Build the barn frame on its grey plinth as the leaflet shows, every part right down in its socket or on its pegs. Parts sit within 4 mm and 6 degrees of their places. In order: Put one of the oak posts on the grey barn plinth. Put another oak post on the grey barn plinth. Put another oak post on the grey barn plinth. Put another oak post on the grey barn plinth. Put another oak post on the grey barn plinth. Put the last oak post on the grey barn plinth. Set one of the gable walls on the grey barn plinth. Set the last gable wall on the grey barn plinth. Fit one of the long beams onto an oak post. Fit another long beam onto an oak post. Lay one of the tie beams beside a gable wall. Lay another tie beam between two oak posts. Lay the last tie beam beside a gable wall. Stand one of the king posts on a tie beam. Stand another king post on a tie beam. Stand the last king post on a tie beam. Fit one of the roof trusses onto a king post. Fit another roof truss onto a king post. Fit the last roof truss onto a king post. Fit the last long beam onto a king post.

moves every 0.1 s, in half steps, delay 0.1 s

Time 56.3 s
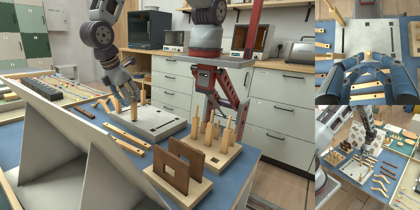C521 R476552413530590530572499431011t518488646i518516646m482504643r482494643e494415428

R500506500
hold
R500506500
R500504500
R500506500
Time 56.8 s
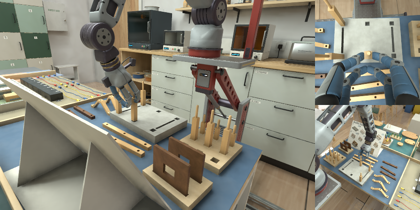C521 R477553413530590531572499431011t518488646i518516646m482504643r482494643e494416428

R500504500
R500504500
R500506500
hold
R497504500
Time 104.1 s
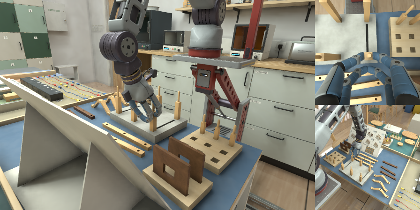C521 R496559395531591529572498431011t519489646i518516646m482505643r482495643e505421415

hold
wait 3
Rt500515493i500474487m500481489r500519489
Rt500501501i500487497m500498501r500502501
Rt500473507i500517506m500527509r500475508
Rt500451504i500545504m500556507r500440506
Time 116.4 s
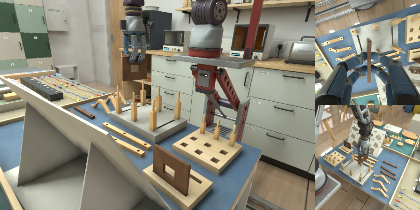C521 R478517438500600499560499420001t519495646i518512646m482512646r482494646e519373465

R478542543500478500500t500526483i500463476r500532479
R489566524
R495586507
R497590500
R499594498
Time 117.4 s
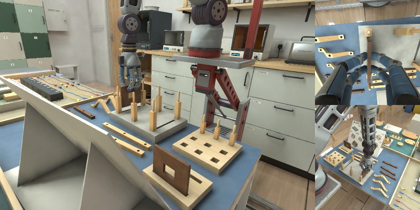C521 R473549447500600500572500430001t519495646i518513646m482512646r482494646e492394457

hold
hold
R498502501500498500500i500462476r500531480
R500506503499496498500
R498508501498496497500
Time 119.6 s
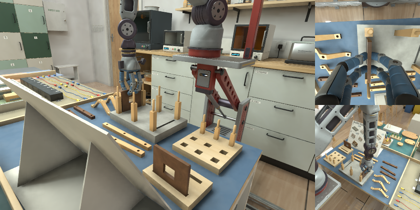C521 R473553447503600497574496433001t519495646i518513646m482512646r482494646e489398457

hold
hold
Rt499526483r500530481
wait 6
R498502501
hold
hold
hold
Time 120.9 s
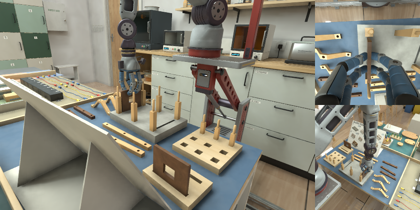C521 R473553447503600497574496433001t518495646i518513646m482512646r482494646e488398458

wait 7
R498502501
hold
hold
hold
hold
Rt500526483m500464477r500530482
hold
hold
R500500500
hold
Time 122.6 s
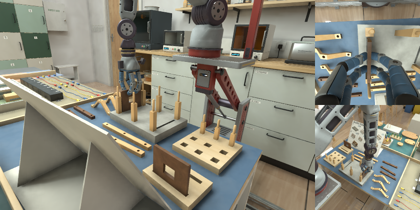C521 R473553447503600497574496433001t518495646i518513646m482511646r482494646e488398458

hold
R500498500
hold
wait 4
R500502500
hold
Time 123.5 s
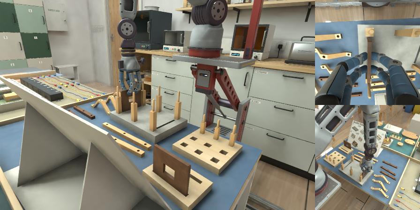C521 R473553447503600497574496433001t519495646i518513646m482511646r482494646e489398458

R500504500
R501504502
R501504502
R500504500
R500504500
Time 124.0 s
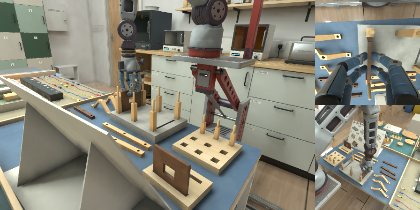C521 R473554448503600497574496433001t519495646i518513646m482511646r482494646e488399458

R500504500
hold
R500504500
hold
R499504498
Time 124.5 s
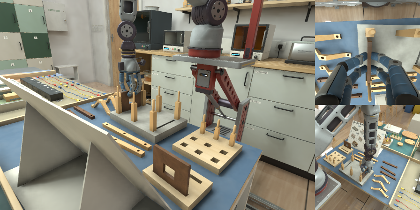C521 R473555448503600497574496433001t519495646i518513646m482511646r482494646e487399457

hold
R500504500
hold
R500504500
hold
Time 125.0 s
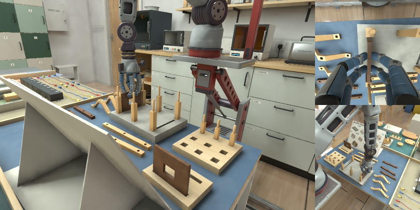C521 R473556448503600497574496433001t519495646i518513646m482511646r482494646e487400457

R500504500
hold
R500504500
R500504500
R500504500
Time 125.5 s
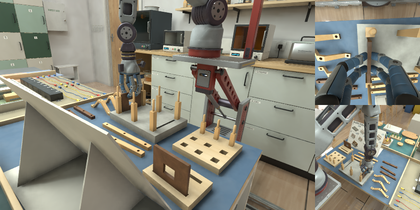C521 R473557447503600497574496433001t519495646i518513646m482511646r482494646e486401457

R500502500
R500502500
R500504500
R500504500
R500504500
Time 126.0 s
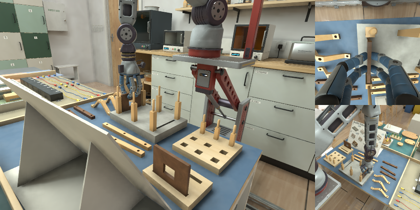C521 R473558447503600497574496433001t519495646i518513646m482511646r482494646e486402456

hold
R500504500
R500504500t500527482i500462475r500529483
R500500500
hold
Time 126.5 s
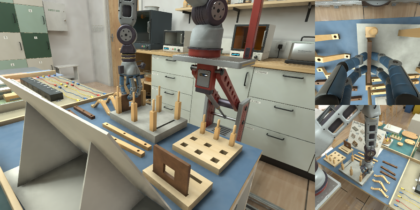C521 R473558447503600497574496433001t519495646i518513646m482511646r482494646e485402456

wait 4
Rt500526484i500463477m500466479r500528484
Rt500513493i500481491m500482492r500514493
Rt500499500i500499500m500499500r500501500
Ri500501500m500501500r500499500
hold
Rt500500499m500500499r500500499
Rt500499499i500501499m500501499r500499499
Rt500494500i500504500m500505500r500494500
Rt500487500i500509500m500510500r500488500
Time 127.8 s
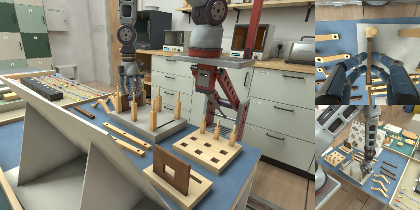C521 R473558447503600497574496433007t519492646i518515646m482514646r482491646e485402456

Rt500487500i500510500m500510500r500488500
Rt500491500i500506500m500506500r500492500
Ri500502500m500501500
Rt500499501i500499501m500498501
Rt500500501i500498501
Ri500497500
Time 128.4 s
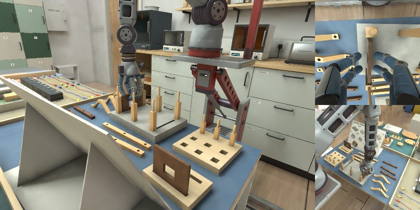C521 R473558447503600497574496433029t519479646i518524647m482522647r482479646e485402456

Rm500499500
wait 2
R500486500
R498462501
R498436501
R497418500
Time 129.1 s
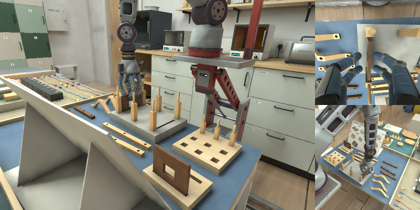C521 R473555448503600497574496433026t519479647i518521647m482521647r482479646e487399457

R501418492500502500500
R507430479500508500500
R515454460500516500500
R521474443502526499500
R524490430502534499500
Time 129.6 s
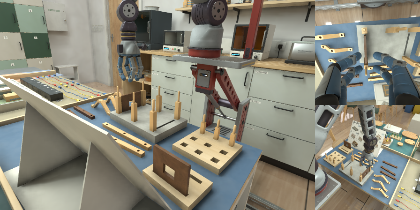C521 R474537444502600497570496429026t519479647i518521647m482521647r482479646e501385461

R527496425500536500500
R527500425500536500500
R528502422500536500500
R528502422500536500500
R531500422500536500500
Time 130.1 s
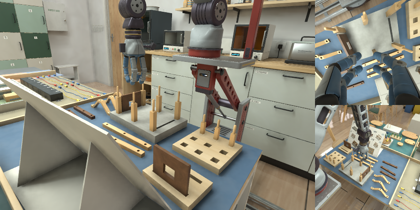C521 R481536425502600498545497411026t519479647i518521647m482521647r482479646e508386450

R532500424502536499500
R529502424500536500500
R529502424500536500500
R531500422500536500500
R529498421500536500500
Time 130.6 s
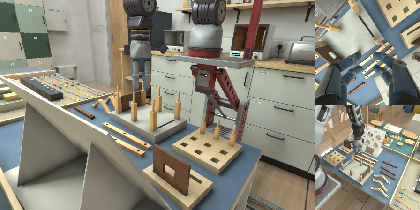C521 R488536405501600498514498401026t519479647i518521647m482521647r482479646e515388438

R529498424500536500500
R527500425500534500500
R529502424500534500500
R528502422500536500500
R526500423500536500500
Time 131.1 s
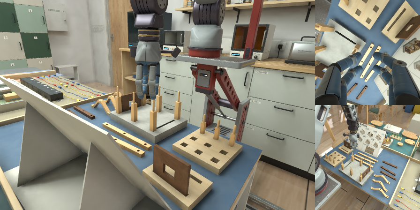C521 R496536385500600499483499401026t519479647i518521647m482521647r482479646e522393428

R525502425500536500500
R527502425500536500500
R527502425500536500500
R525504425500534500500
R523514423500532500500
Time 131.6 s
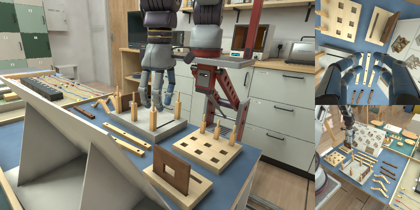C521 R503536365500600500452500412026t519479647i518521647m482521647r482479646e527399418

R523528423499528498500
R523544426499524498500
R522556431500522500500
R520554441498518501500
R512542457498512501500
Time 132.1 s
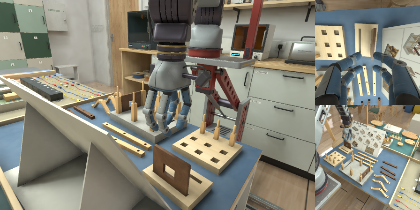C521 R509544346500600501432501427026t519479647i518521647m482521647r482479646e531413407

R506522475497506500500
hold
R500500497
R500500500500500500500
R500500500
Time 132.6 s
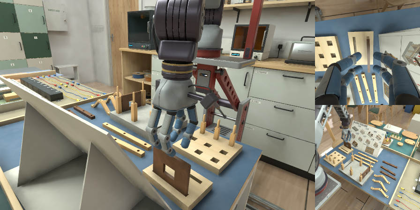C521 R511550340500600500428500431026t519479647i518521647m482521647r482479646e531419402

hold
R500502500
R500508500
R500512500
R500512500
R502512499
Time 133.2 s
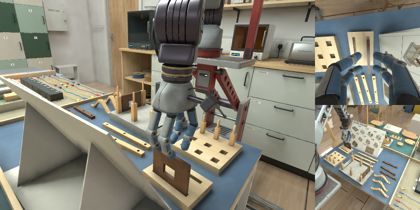C521 R511552340500600500428500431026t519479647i518521647m482521647r482479646e531420402

R502514499
R502514499
R500512500500498500500
R500512500
R500512500
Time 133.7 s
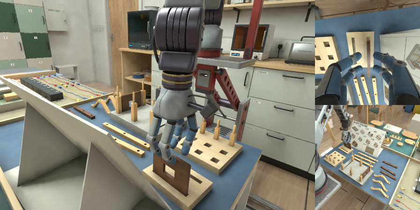C521 R511555340500600500428500430026t519479647i518521647m482521647r482479646e531423401

R500512500
R500512500
R500514500
R500512500
R500510500
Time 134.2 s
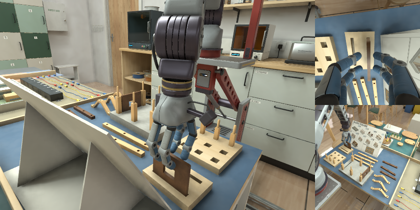C521 R511558340500600500428500430026t519479647i518521647m482521647r482479646e531425400

R500506500
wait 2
Rt500501500m500499500
Rt500504500i500496500m500496500r500503501
Rt500505500i500495500m500494500r500504501
Rt500505500i500495500r500504500
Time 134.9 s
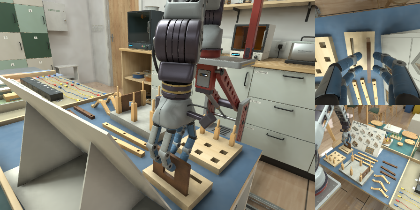C521 R511559339500600500428500430023t519481647i518520647m482519647r482480647e531426399

Rt500505500i500495500m500494500r500506500
Rt500505500i500495500m500494500r500506500
Rt500505500i500495500m500494500
Rt500505500i500495500m500494500r500506500
Rt500505500i500495500m500494500r500506500
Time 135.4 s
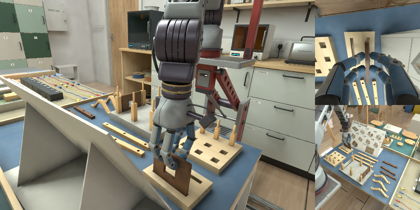C521 R511559339500600500428500430008t519489647i518513647m482511647r482487647e531426399

Rt499500500i500495500m500499500r500506500
Rt500506497i500491496m500489495r500510496
Rt500516491i500477487m500475486r500523487
Rt500526485i500467478m500464476r500534477
Rt500526484i500466477m500463474r500536475
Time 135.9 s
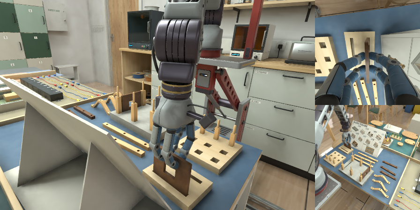C521 R511559340500600500428500430002t519491646i518509646m482509647r482491647e531426399

Rt500525485m500463475r500535476
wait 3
R500496500
R500492500
R500490500
R500488500
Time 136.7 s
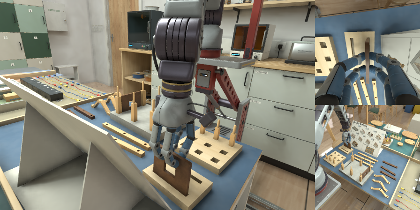C521 R511559339500600500429500430001t519492646i518509646m482509646r482491646e531426400

R500482500
R500476500
R499462498
R499446498
R500424503
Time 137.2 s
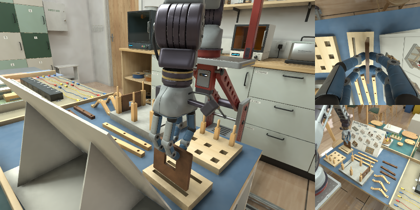C521 R511552339500600500428500430001t519492646i518509646m482509646r482491646e531422401

R502416509500498500500
R502422519500488500500
R502440532500476500500
R501456547502468499500
R502464554502464499500
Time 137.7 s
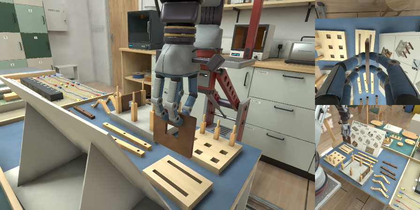C521 R511534344500600499437499422001t519492646i518509646m482509646r482491646e533408409

R502470557500462500500
R504470560501462502500
R504468560501462502500
R505468558502462499500
R502466557502462499500
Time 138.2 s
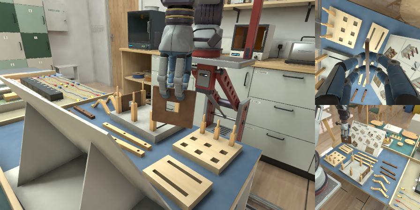C521 R512525359500600499466499406001t519492646i518509646m482509646r482491646e535395419

R502468557502464499500
R503470559500464500500
R502478557500462500500
R500486558501462502500
R499492557503462500500
